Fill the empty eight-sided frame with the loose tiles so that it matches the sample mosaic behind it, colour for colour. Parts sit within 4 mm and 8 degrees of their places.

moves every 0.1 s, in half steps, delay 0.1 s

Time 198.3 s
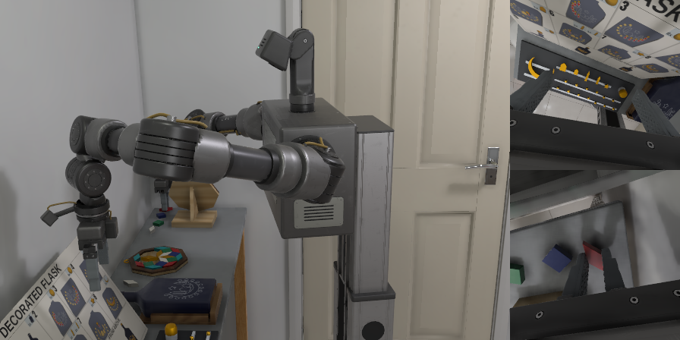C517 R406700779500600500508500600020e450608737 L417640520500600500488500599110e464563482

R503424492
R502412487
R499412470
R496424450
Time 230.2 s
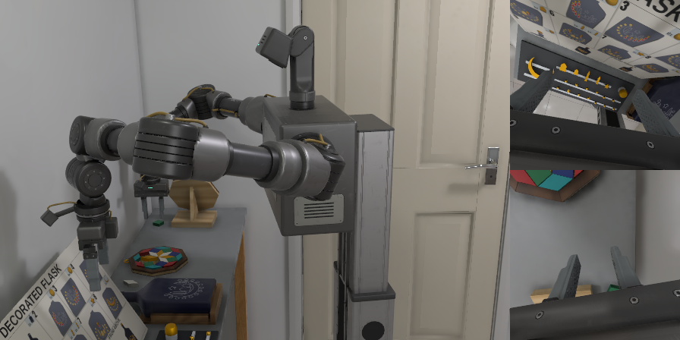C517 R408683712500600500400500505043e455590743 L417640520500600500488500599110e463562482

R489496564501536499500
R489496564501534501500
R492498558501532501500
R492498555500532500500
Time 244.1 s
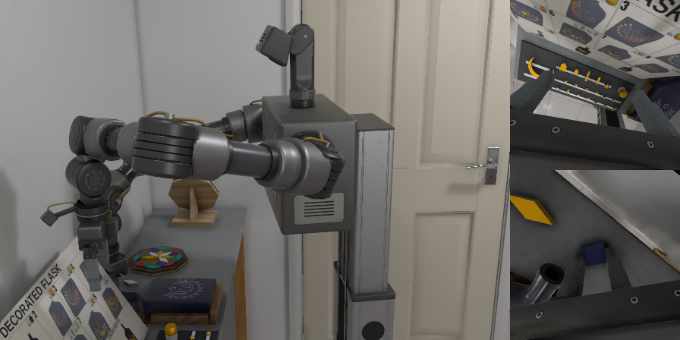C517 R395702607500600500427500568029e424606654 L417640520500600500488500599110e463562482

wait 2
R501492501
R500482503
R499466504
R500454508
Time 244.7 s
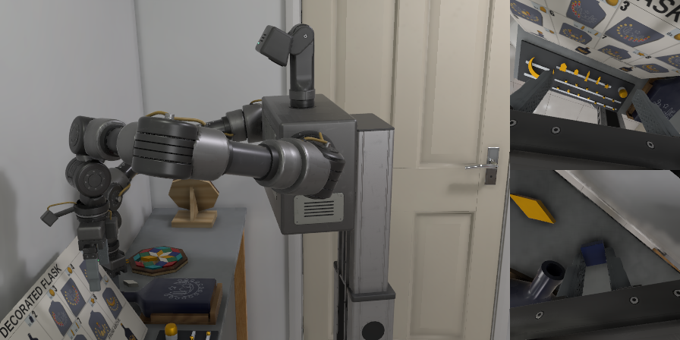C517 R395699608500600500427500568029e423603655 L417640520500600500488500599110e463562482

R504450530499496501500e490458547
R511458557497490503500
R515474578494488503500
R516488585494486503500
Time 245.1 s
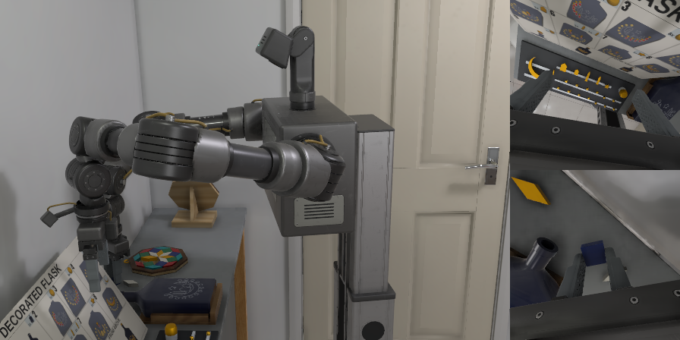C517 R397690618497600498423499564029e421596670 L417640520500600500488500599110e463562482

R516498582496486501500
R516500577497486503500
R515500572497486503500e515492584
R513500571496488501500e515490578
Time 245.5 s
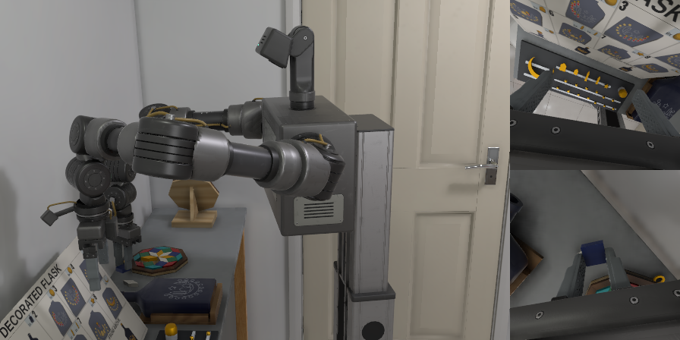C517 R400690634496600495417499556029e423595689 L417640520500600500488500599110e463562482

R513500568496488501500
R515502564496490501500
R512498558497490503500
R512498552497490503500
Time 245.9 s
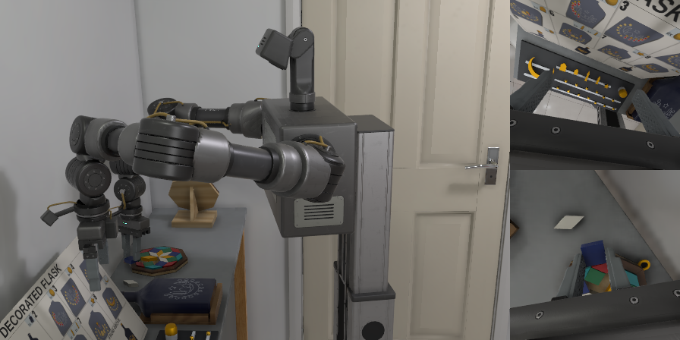C517 R403690648495600492413500549029e427594704 L417640520500600500488500599110e464562482

R512498547496492501500
R511498545497492500500
R509500544497492500500
R507502538499494501500
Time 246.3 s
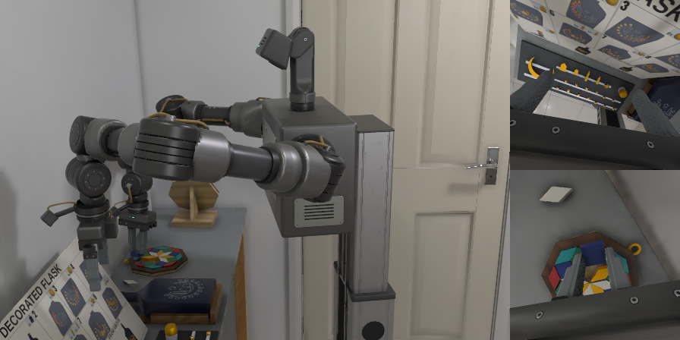C517 R405690658494599489410500544029e432594715 L417640520500600500488500599110e463562482

R505510531499496501500e514498526
R503516523499496501500
R501520513
R501520504
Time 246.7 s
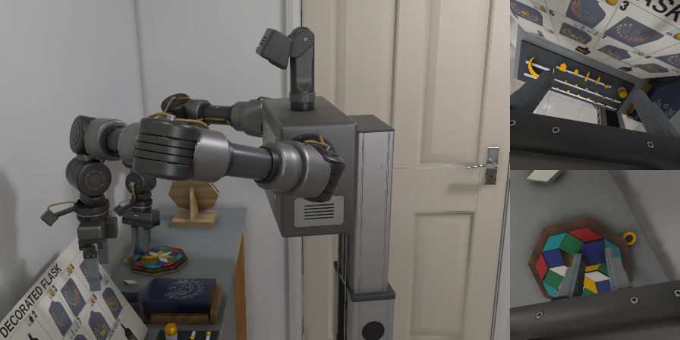C517 R406693662494599488409500541029e434595719 L417640520500600500488500599110e463562482

R500516500
R501514499
R501510499
R501506499
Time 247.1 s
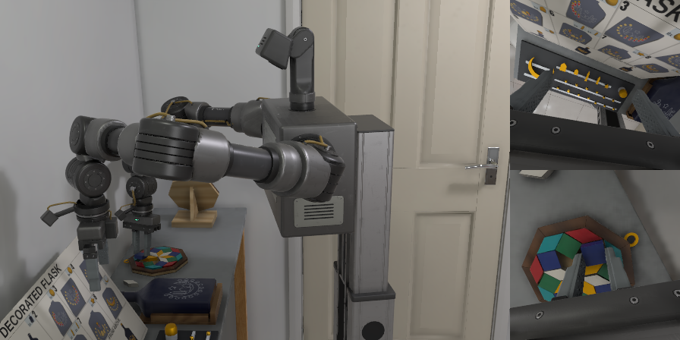C517 R406696662494599488409500541029e434597719 L417640520500600500488500599110e463562482

hold
hold
hold
R500504503
R500506503
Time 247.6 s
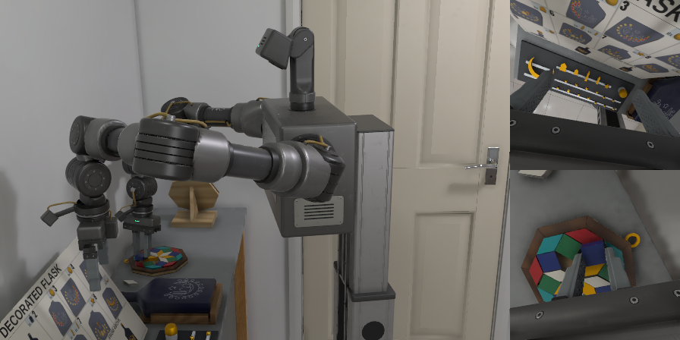C517 R406696662494599488409500541029e434597718 L417640520500600500488500599110e463562482

R500506503
R500506503
hold
R503502503
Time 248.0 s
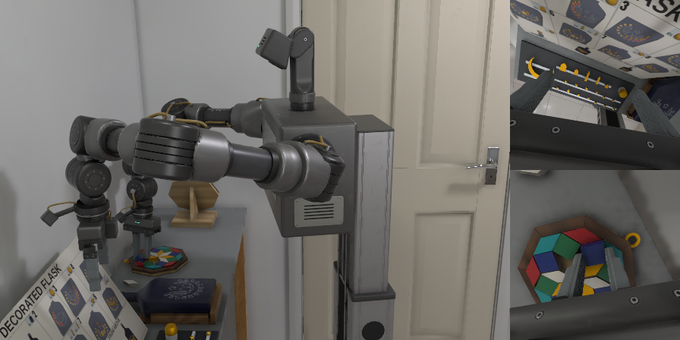C517 R406698663494599488409500541029e434598719 L417640520500600500488500599110e463562482

R501500504
R503500506
hold
hold
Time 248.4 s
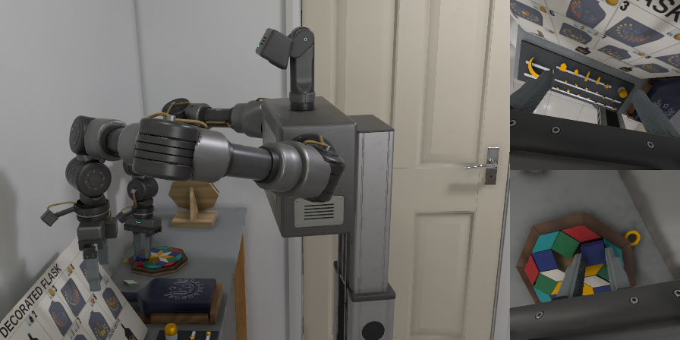C517 R406698664494599488409499541029e435598719 L417640520500600500488500599110e463562482

hold
R499500499501498499500
R499500499506498497500
R499500499509500497500
R500500497510500496500
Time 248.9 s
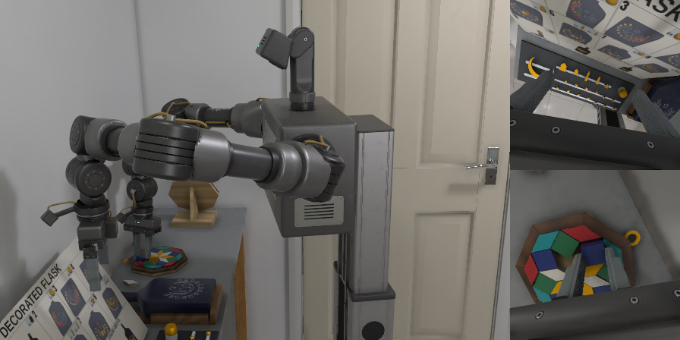C517 R406698664495599490409500540029e433598717 L417640520500600500488500599110e463562482

R500500497511500494500
R499498499511500494500
R497500500510500496500
R500500500509500497500
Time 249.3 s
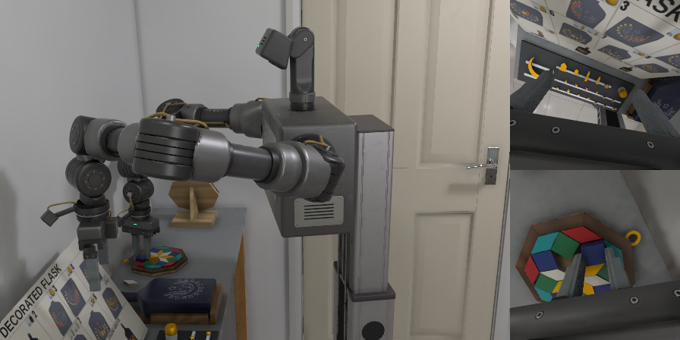C517 R406698663499600498409500541029e430597711 L417640520500600500488500599110e463562482

hold
hold
R500500500
hold
hold
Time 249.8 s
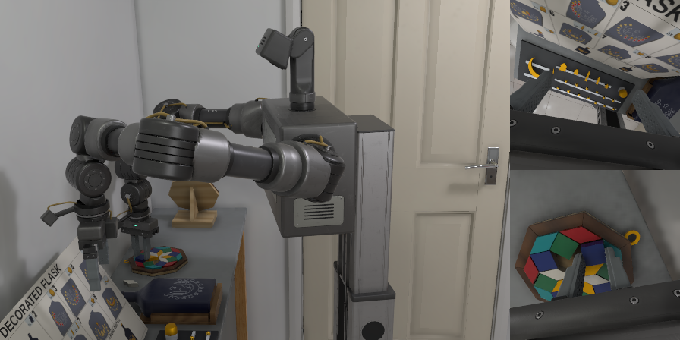C517 R406698663500600501409499541029e429597709 L417640520500600500488500599110e463562482

hold
R500502500
hold
R500504500
R500504500
hold
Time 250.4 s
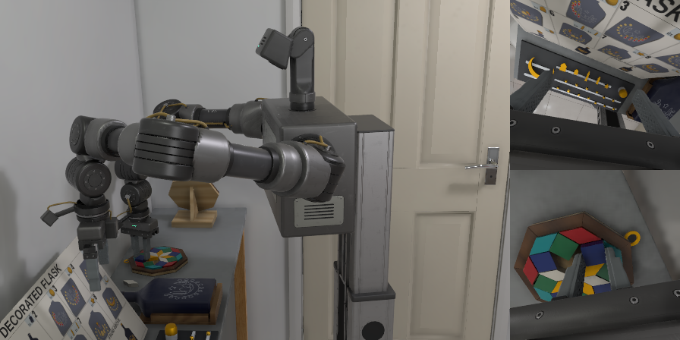C517 R406698663500600501409499541029e429597709 L417640520500600500488500599110e463562482

hold
hold
R500500500500500500514
R500500500500500500508
hold
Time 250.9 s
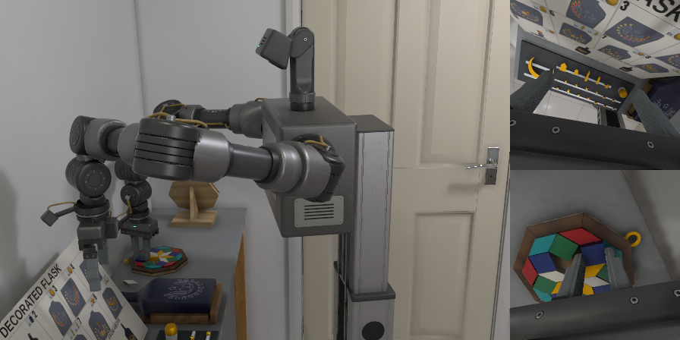C517 R406699663500600501409499541037e429597709 L417640520500600500488500599110e463562482

hold
hold
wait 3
R500490500500500500510
R501480499
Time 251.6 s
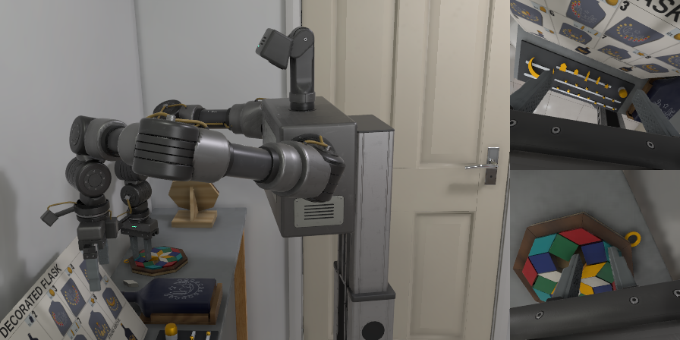C517 R406698663500600501409499541037e429597709 L417640520500600500488500599110e463562482

R500464492500498500500
R499454482500496500500
R495462452500486500500e483472463
R492478424500478500500e474482436
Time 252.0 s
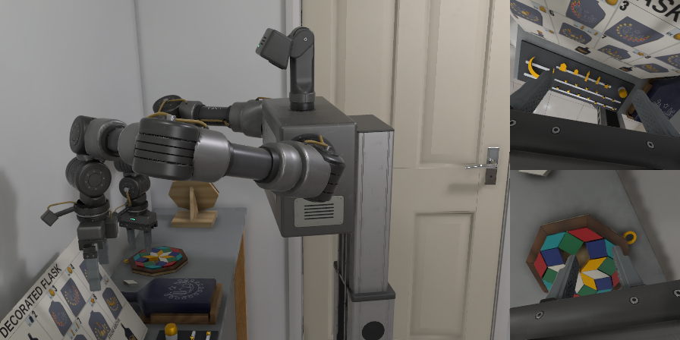C517 R405690659499600500407499536047e428592707 L417640520500600500488500599110e463562482

R487490404500472500500e470490415
R484496395500470500500
R483496394500470500500
R487496395500470500500
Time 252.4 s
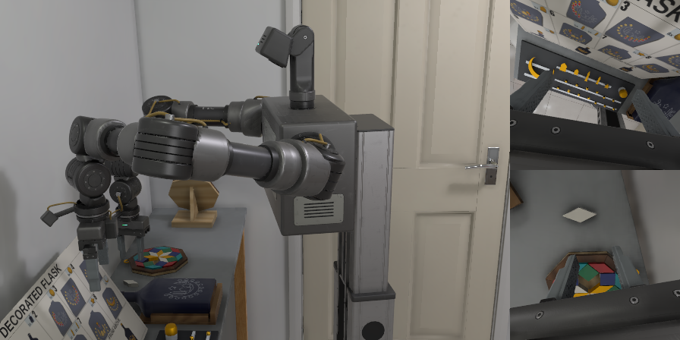C517 R402689637500600500401500516047e422591687 L417640520500600500488500599110e463562482

R486494397500468500500
R486494397500468500500
R484496398500470500500e498494395
R486496399499472501500
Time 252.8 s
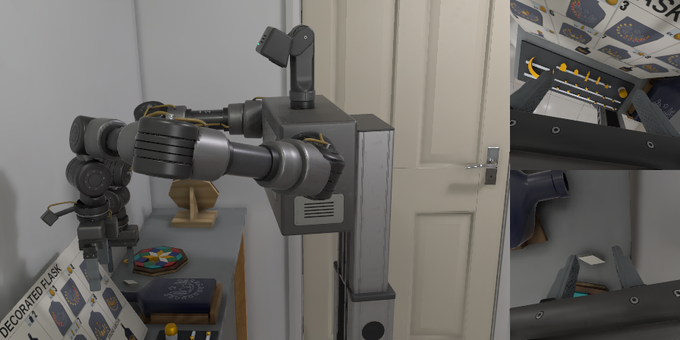C517 R399688616500600501400500493047e421591665 L417640520500600500488500599110e463562482

R487496406499474501500
R490496412500474500500
R491498419500476500500
R490500426499478501500
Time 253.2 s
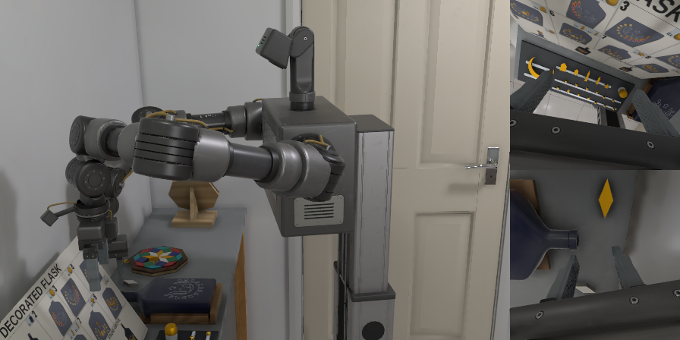C517 R397687597500600500403500475047e424592645 L417640520500600500488500599110e463562482

R489512438499482501500
R491526450500486500500
R495538469500492500500
R495540486
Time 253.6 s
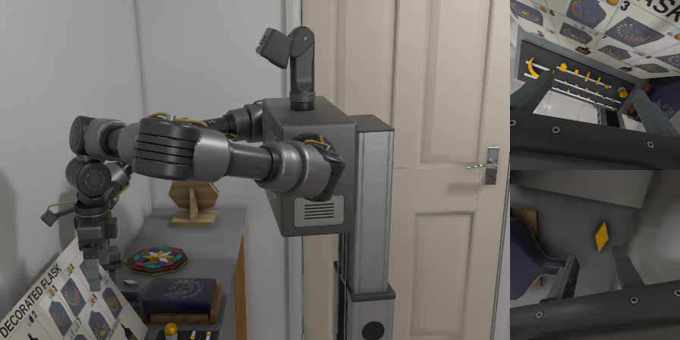C517 R395692586501600500407501465047e430597631 L417640520500600500488500599110e463562482

R497540497
R499536499
R500530500
R500522500
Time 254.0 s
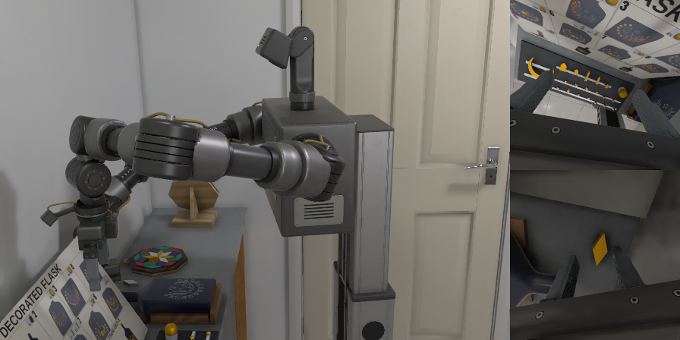C517 R395700585500600500407500464047e432603628 L417640520500600500488500599110e463562482

R500514500
R500510500
hold
hold
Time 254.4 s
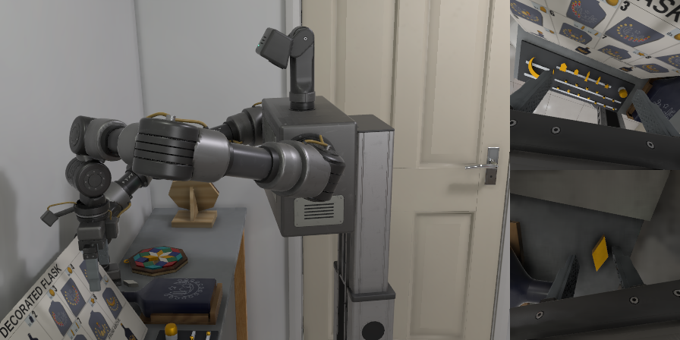C517 R395702585500600500407500464047e432605627 L417640520500600500488500599110e463562482

R500500500
hold
R500500500500500500469
hold
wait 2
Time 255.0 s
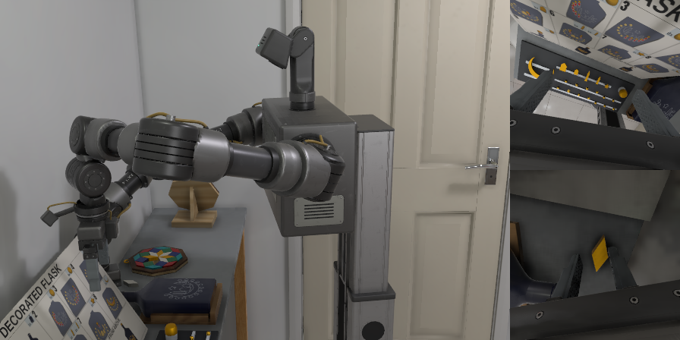C517 R394702585500600500407500464022e432605627 L417640520500600500488500599110e463562482

hold
hold
R500500500500500500495
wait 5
R501492501
R503480503
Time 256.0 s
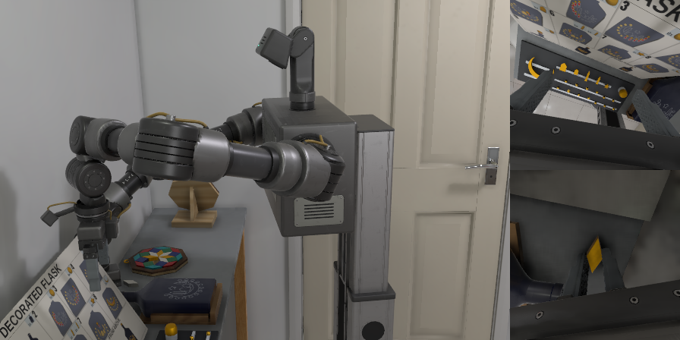C517 R395702585500600500407500464020e432605627 L417640520500600500488500599110e463562482

R501464504
R501450507
R504438521
R509436538
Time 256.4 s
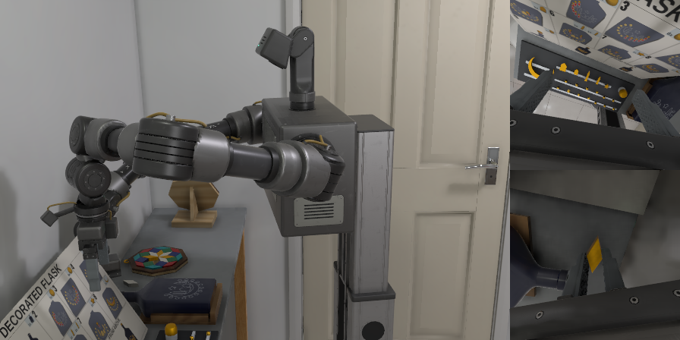C517 R395692587500600500407500465020e429597633 L417640520500600500488500599110e463562482

R515460567
R519486591
R521500605e475482614
R523498604500500500500
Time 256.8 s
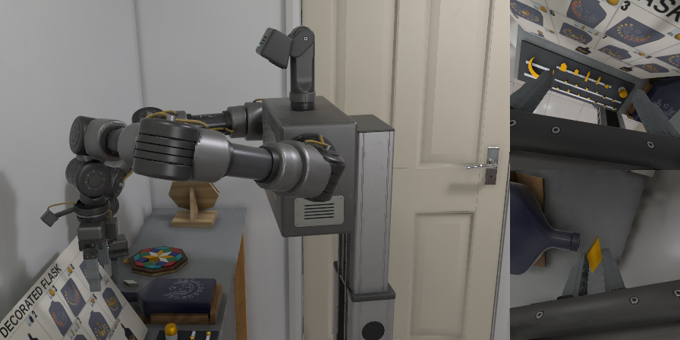C517 R398687604500600500407499465020e422590654 L417640520500600500488500599110e463562482

R527500599
R530502591
R529504587
R526506584
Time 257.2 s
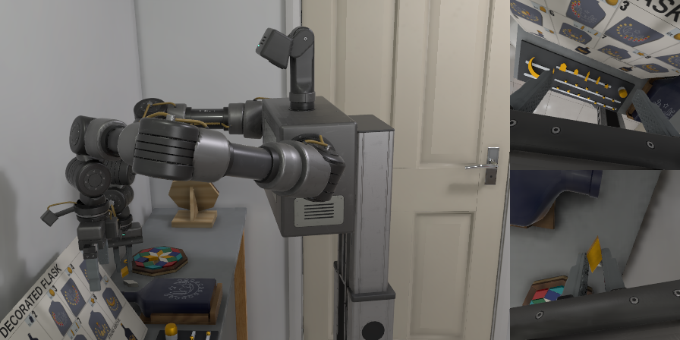C517 R404687624499600500407499464020e421589675 L417640520500600500488500599110e463562482

R525506577e508494574
R523506572e509492567
R523504567
R523504564
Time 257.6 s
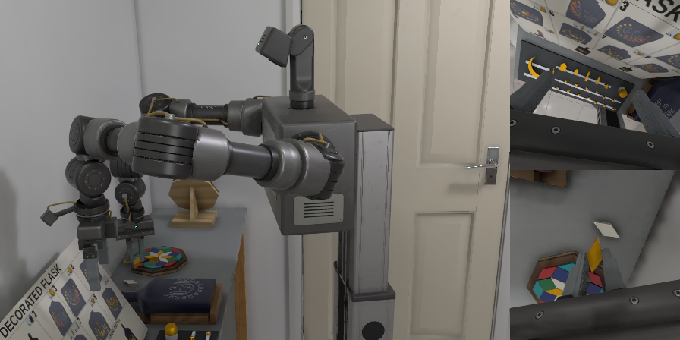C517 R409688639499600500407499464020e423588690 L417639520500600500488500599110e463561482

R523504558
R521500555
R519500551
R518500547501502499500
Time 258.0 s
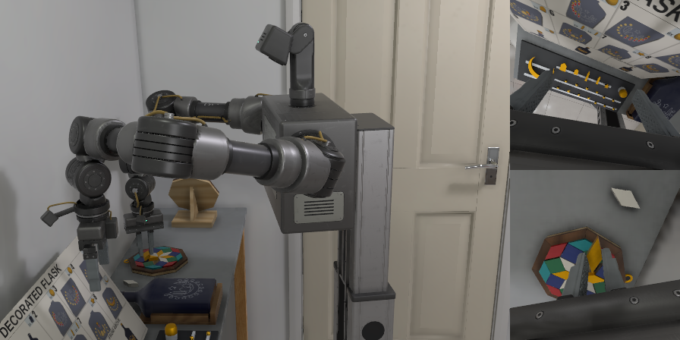C517 R413688651499600500407499464020e426588702 L417640520500600500488500599110e463561482

R516502543
R514504537
R511512528
R508520520
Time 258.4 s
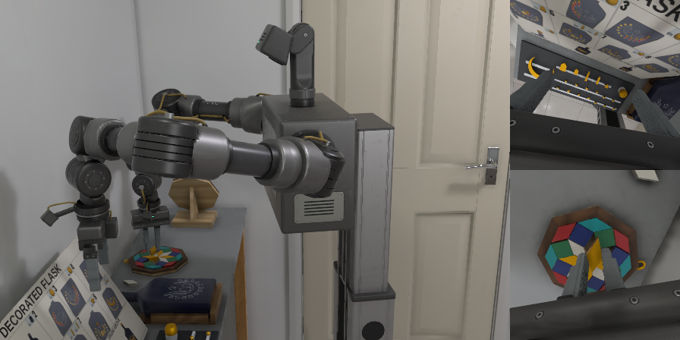C517 R416690659500600500406500465020e429589709 L417640520500600500488500599110e463561482

R506526511
R501524504
R499520499499500501500
R500516497
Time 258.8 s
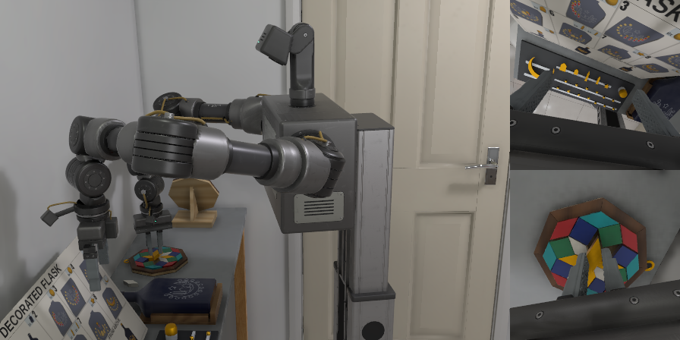C517 R417695660500600500406500465020e430592710 L417640520500600500488500599110e463561482

R500510500
R500504500e496496496
hold
hold
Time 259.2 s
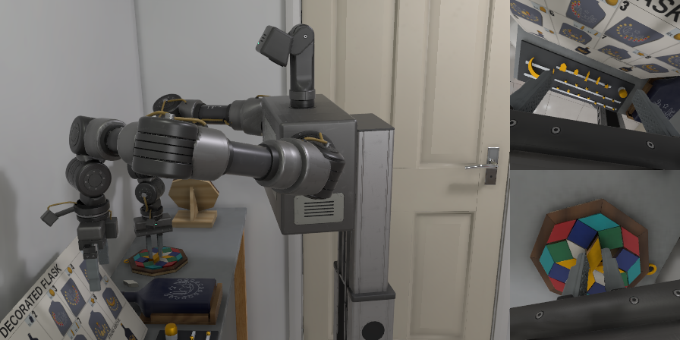C517 R417696660499600500406499465020e429593709 L417640520500600500488500599110e463562482

R500498500
hold
hold
R500502500
R501504499
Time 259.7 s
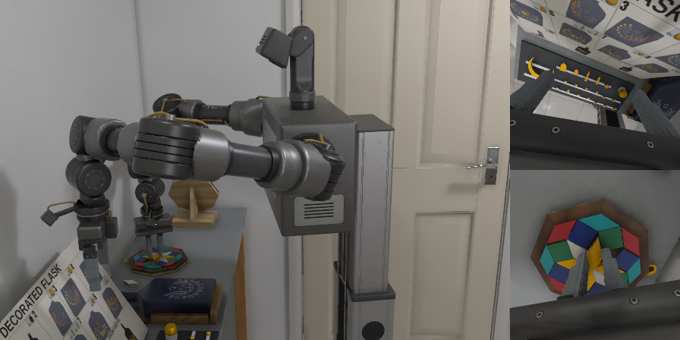C517 R417696660500600500406500465020e429592709 L417640520500600500488500599110e463562482

R501504499
hold
R500504500
R501504499
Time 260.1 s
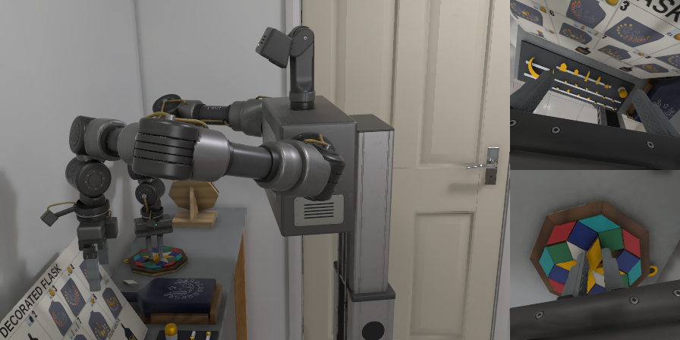C517 R417697660500600500406500465020e429593709 L417640520500600500488500599110e463562482

R503504500
hold
R500502500
hold
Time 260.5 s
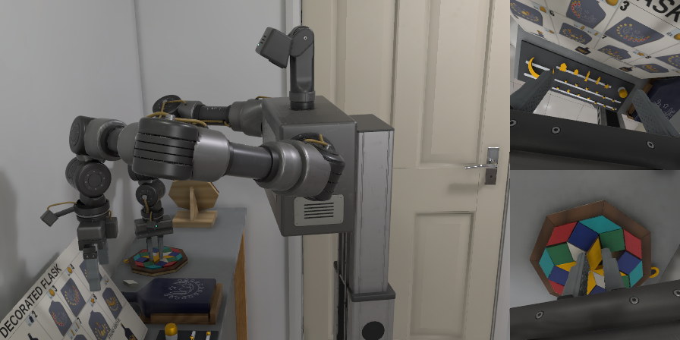C517 R417698660500600500406500465020e429594709 L417640520500600500488500599110e463562482

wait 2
R500502500
R500504500
R500504500
R500504500
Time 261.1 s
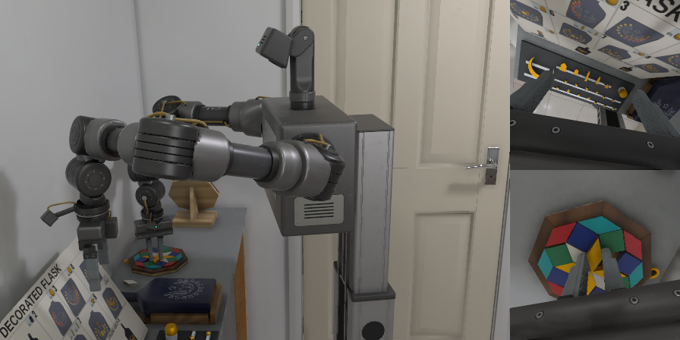C517 R417698660500600500406500465020e429594709 L417640520500600500488500599110e463562482

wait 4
R501498499
hold
R501500499
hold
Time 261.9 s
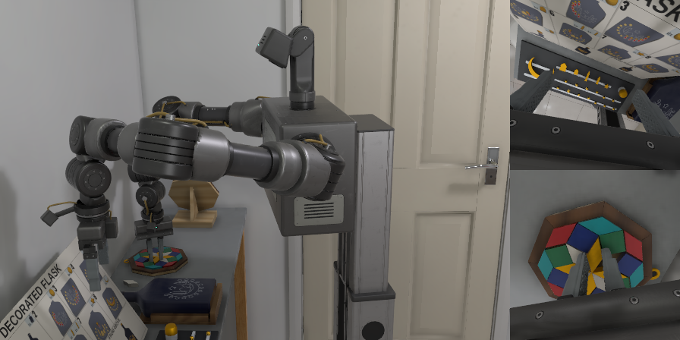C517 R417699660500600500406500465020e429594709 L417640520500600500488500599110e463562482

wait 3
R501500501500498500514
R501500501500498500507
R500500500500500500500
hold
